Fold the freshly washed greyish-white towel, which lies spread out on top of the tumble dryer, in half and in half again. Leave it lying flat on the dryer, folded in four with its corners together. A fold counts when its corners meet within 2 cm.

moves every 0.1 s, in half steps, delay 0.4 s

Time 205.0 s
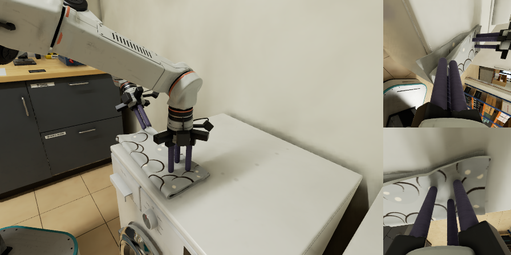C526 R498599380500600500596500471040e418499334 L467593431550562439539421452008e371496518

hold
hold
L499490497
L501480496
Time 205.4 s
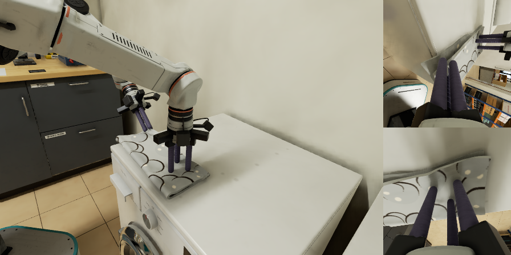C526 R498599380500600500596500471040e418499334 L467596432550562439539421452008e371499519

L501474496
L502472494
L501470492
L500466489
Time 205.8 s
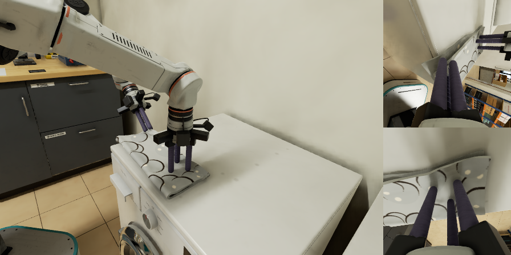C526 R498599380500600500596500471040e418499334 L468595432550562439539421452008e371497518

L499466487
L497464486
L496462483
L494460481
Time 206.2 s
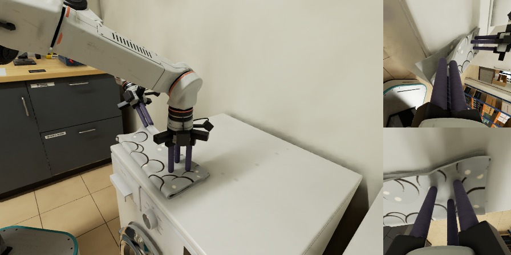C526 R498599380500600500596500471040e418499334 L468588431550562439539421452008e371492516

L493460478
L494460476
L492462476
L491464473
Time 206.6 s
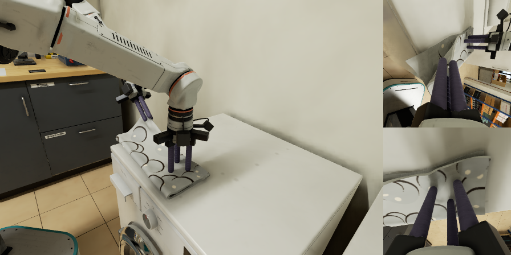C526 R498599380500600500596500471040e418499334 L468581428550562439539421452008e370485514

L491466473
L491468473
L489472472
L488476470
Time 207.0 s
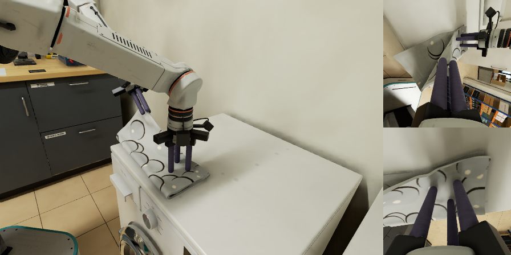C526 R498599380500600500596500471040e418499334 L467572423550562439539421452008e369478510

L488480470
L488482470
L489482472
L488484474
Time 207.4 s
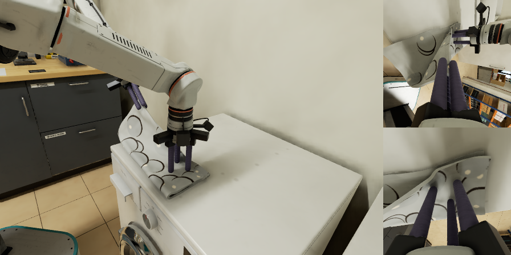C526 R498599380500600500596500471040e418499334 L465566417550562439539421452008e368472506

L489486477
L490488481
L493492489
hold
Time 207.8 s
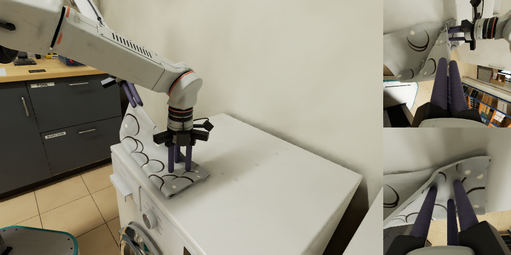C526 R498599380500600500596500471040e418499334 L463563411550562439539421452008e369467502

hold
hold
L495500492
L490500486
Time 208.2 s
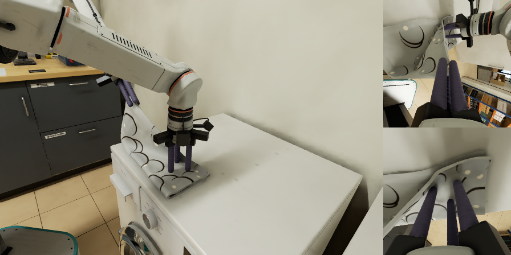C526 R498599380500600501596500471040e418499334 L462561408550562439539421452008e369466501

L488502481
L487502478
L487504478
L485506477
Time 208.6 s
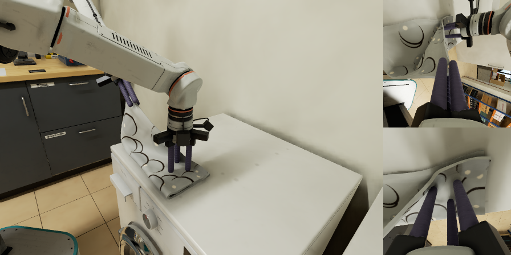C526 R498599380500600500596500471040e418499334 L461561407550562439539421452008e370465500

L483506477
L481508476
L480512473
L479514471e527496484
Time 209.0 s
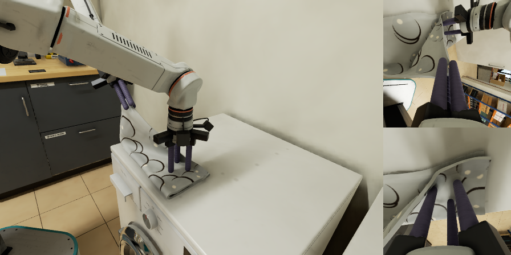C526 R498599380500600500596500471040e418499334 L459563403550562439539421452008e372464498

L480516473
L479518477
L479518482
L483518487
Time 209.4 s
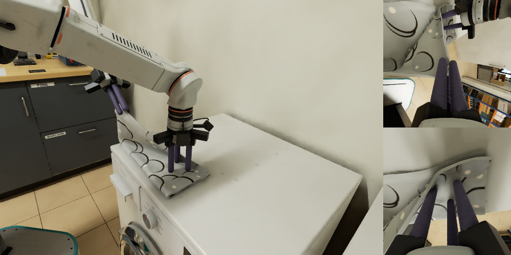C526 R498599380500600500596500471040e418499334 L455565397550562439539421452008e377463494

L489518496
L492518504
L492518510
L495518513
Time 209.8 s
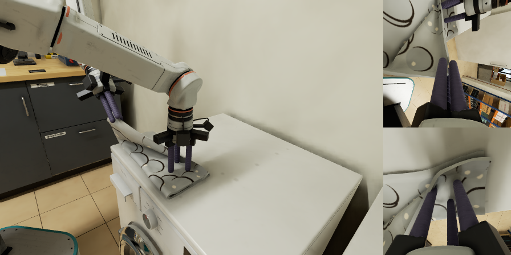C526 R498599380500600500596500471040e418498334 L451570393550562439539421452008e381463492

L497516514
L498512512
L498506506
hold
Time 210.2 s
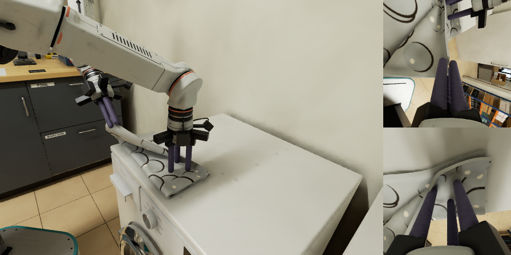C526 R498599380500600500596500471040e418498334 L450574394550562439539421452008e383467495

hold
hold
hold
L500502504
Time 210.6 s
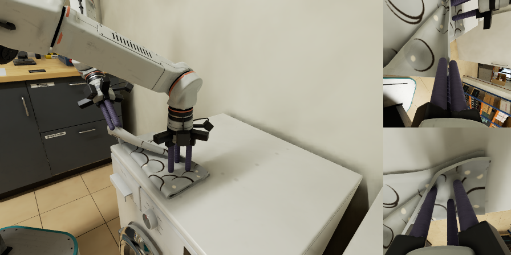C526 R498599380500600500596500471040e418498334 L450577397550562439539421452008e383469497

L504504512
L504506517
L506508519
L507508522
L508510524
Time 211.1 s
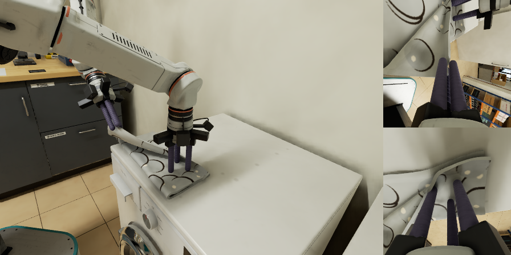C526 R498599380500600500596500471040e418499334 L450577397550562439539421452008e382470498

L508510524
L509510527
L511510528
L512512530
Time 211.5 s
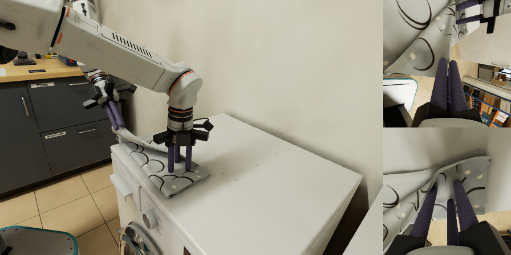C526 R498599380500600500596500471040e418499334 L452579402550562439539421452008e380474503

L512512530
L514512531
L515512529
L515512529
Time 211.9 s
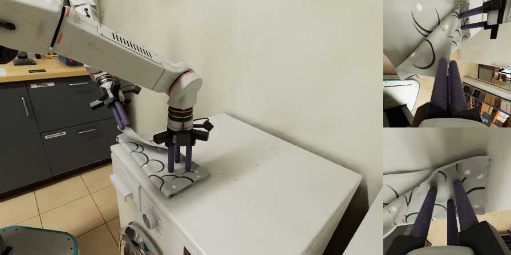C526 R498599380500600500596500471040e418499334 L455582409550562439539421452008e377479507

L515512529
L516514532
L514514531
L515512529
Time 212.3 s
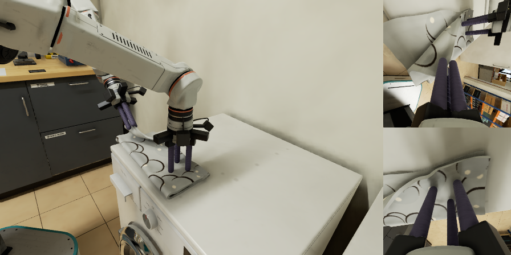C526 R498599380500600500596500471040e418499334 L458585416550562439539421452008e375485512

L516514527
L514516525
L511514521
L510512519
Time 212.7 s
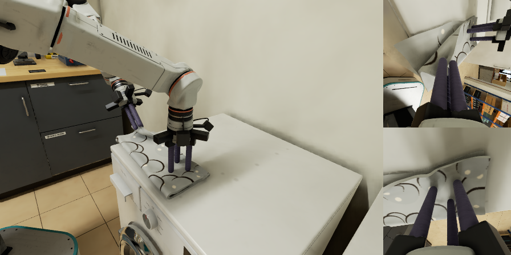C526 R498599380500600500596500471040e418498334 L462589423550562439539421452008e372490515

L508512518
L507512515
L507512515
L504508512
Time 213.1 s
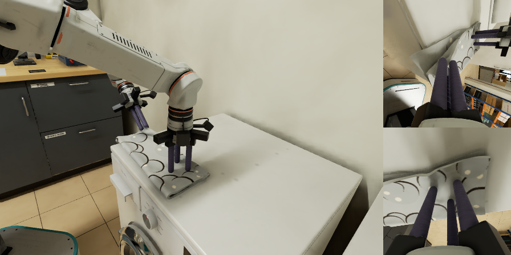C526 R498599380500600500596500471040e418498334 L465592428550562439539421452008e371496518

L502504505
hold
hold
hold
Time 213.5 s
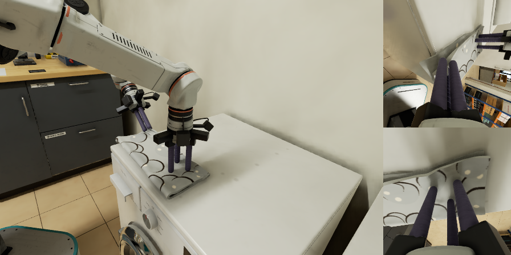C526 R498599380500600500596500471040e418498334 L467595432550562439539421452008e371499519

R494488498500500500497 L496496499
R494472500 L497496497498500499500
R493464502500500500495 L498494495497500497500
R492464505 L498494495497500497500
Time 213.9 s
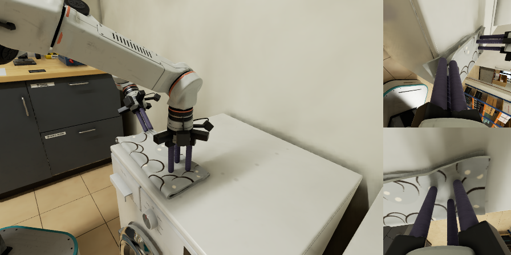C526 R498599380500600500596500471040e418498334 L468596433550562439539421452008e371500519

R491470507 L496496494497500497500
R491476507502498501496e501502496 L496498494495500496500
R486482510505492504500 L498496493495500496500
R480486514511484506496 L499496491495500496500
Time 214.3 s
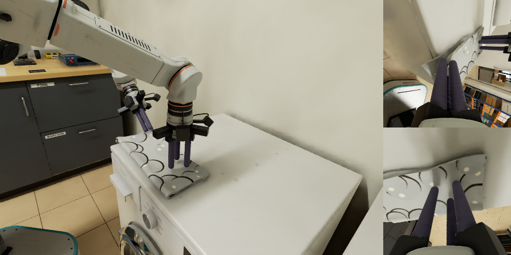C526 R497593380500600500596500471035e416494334 L468596432551560438538420453008e370502520

R471486519512480507500 L499496491497500497500
R465488525512480507496 L498496493497500497500
R459488530513480505500 L498498493495500496500
R454488532513480505496 L499502491495500496500
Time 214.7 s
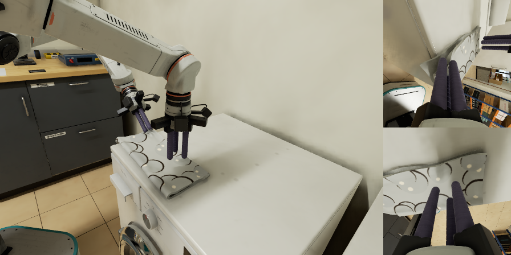C526 R495589383498600503597502475027e416492331 L468595431552557436536418456008e368507522

R453488536512480507500 L501502492495500496500
R453490534512482507497 L501504492497500497500
R453494534512482507500 L500506494
R453494536514480507496 L500508494498500499500
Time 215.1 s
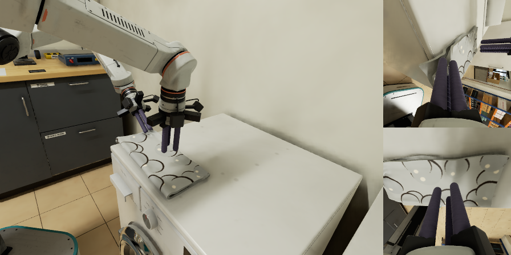C526 R488586389493599512599508491019e415489327 L468596429554553434534415459008e367512523

R456496533514480507500
R461496530512482507500 L496510499500500500500
R463498531510488508500
R465500532508496507500
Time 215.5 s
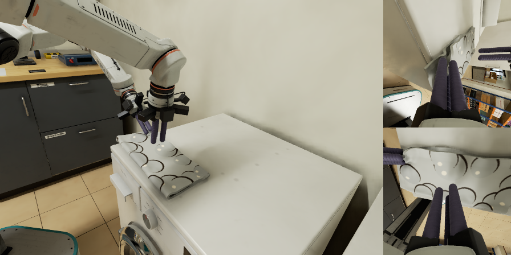C526 R477585397486597519599513507012e415488325 L469596428555550433532414461008e367516524

R467502532507500505500
R468504535507500505500
R468504533508500507500
R469506531508500507500
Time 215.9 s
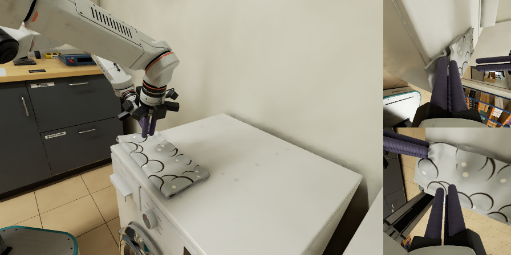C526 R469584405479594526597517519012e416489324 L470596427555549433531413462008e367518524

R472508528509500505500
R474510524509500505500
R480510518506500507500
R485510512506500507500
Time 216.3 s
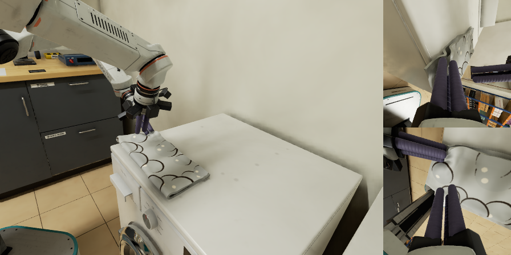C526 R462585412475592531596520520012e416490325 L470596428555549433531413462008e367518524

R488514504
R492518499
R494520500
R494524500
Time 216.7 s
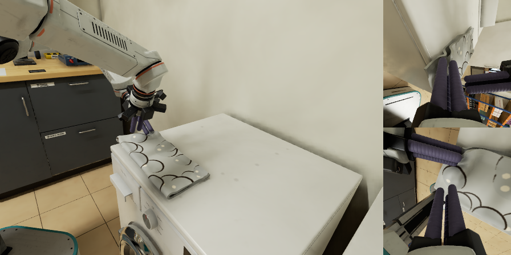C526 R456588418470589535595523521012e417493325 L470596428555549433531413462008e367518524

R496526499
R498526499
R498516499
hold
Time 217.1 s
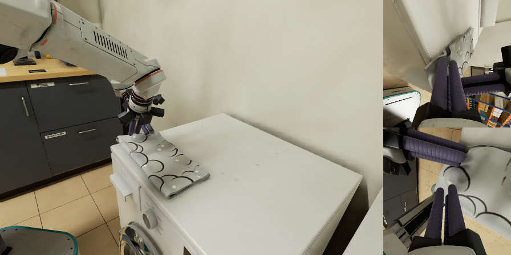C526 R455592418470588536595524521012e418495325 L470596428555549433531413462008e367518524

hold
hold
R499504497
hold
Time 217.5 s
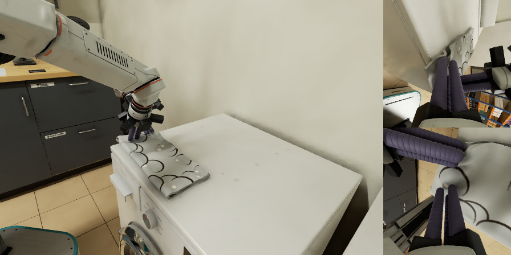C526 R454597418470588536595524521012e419497326 L470596428555549433531413462008e367518524

R499504497
R497504497
hold
R495504496
R494504493
R494504493
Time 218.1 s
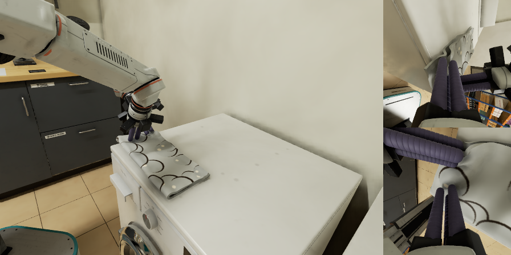C526 R454597418470588536595524521012e419497326 L470596428555549433531413462008e367518524

R494504493
R492504493
R490506492
R490504492
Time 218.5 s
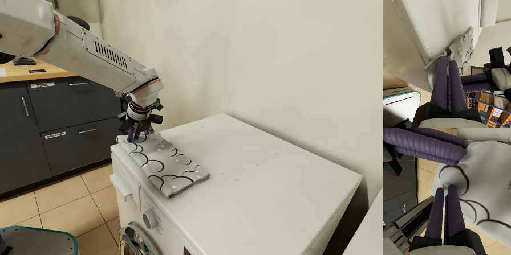C526 R454597418470588537595524521012e419497325 L470596428555549433531413462008e367518524

R490504492
R490504492
R489504489
R489504489
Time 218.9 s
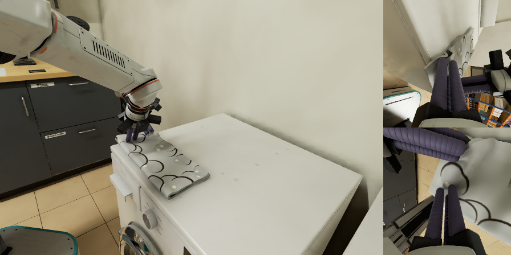C526 R453597417470588537595523521012e418496324 L470596428555549433531413462008e367518524

R489504489
hold
hold
hold
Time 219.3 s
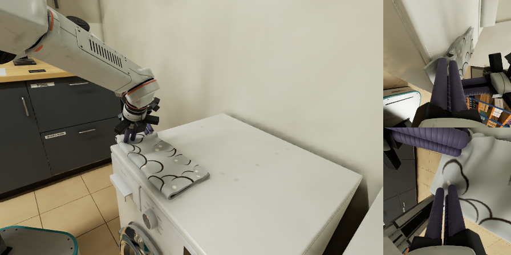C526 R451597415470588537595523521012e418494322 L470596428555549433531413462008e367518524

L496506500
R495504496 L495502502503500503500
L492500504
L492496504504500501500
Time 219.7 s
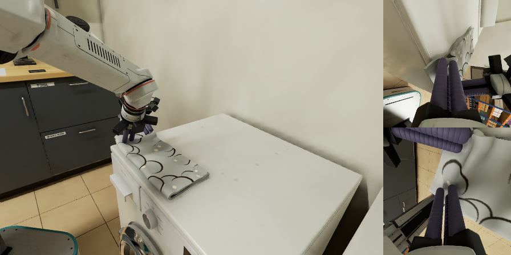C526 R450597415470588537595523521012e418494321 L470596427555549433531413462008e367518524

L492496505504500501500
L492496505
L492498505502500501500
L491498507
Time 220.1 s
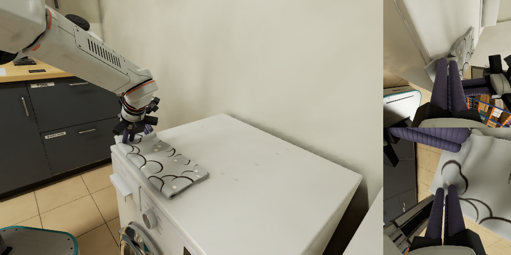C526 R450597415470588537595524521012e418494321 L469595428555551433532414461008e367515524

L488498510501500503500
R497502497 L488500510
R497492497 L491500507502500501500
R497480497 L493498506
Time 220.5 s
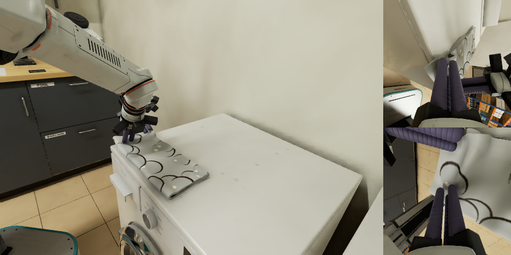C526 R450597415470588537595524521012e418494321 L468595430554552434533414460008e365513524

R500468496
R502462494 L494496500
R507462492499500497500
R512466490495500496500
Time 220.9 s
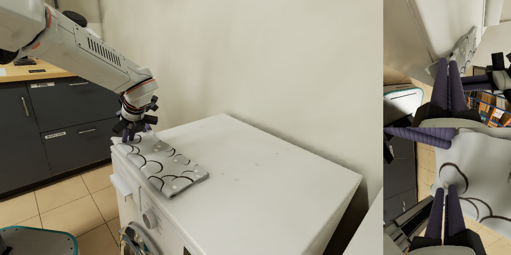C526 R450595414470588536595524521012e417492321 L466596432554553434534415459008e364512524

R519470484492500493500
R523474479489500489500e493484508 L497498501
R527478474488500491500
R532482471490500492500
